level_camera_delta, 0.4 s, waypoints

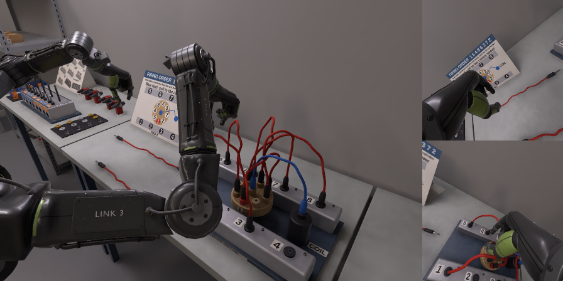R 10 312 629, -5 99 9, 73 -2 68, 13, tips 15 27 125, 15 67 125, 7 43 74, -10 41 66, -21 39 59. L -329 322 878, -2 100 0, -64 -1 -77, 13, tips 15 -27 124, 15 -66 125, 7 -43 74, -10 -40 66, -21 -39 60. Base. Camera 602, -1 50 86, 100 2 0

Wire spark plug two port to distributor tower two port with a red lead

R426596593471493471499t500499500i500500500m500500499r500500499l500500500 L440591585523500527501t500501500i500500500m500500500r500500500l501500499 B500500500
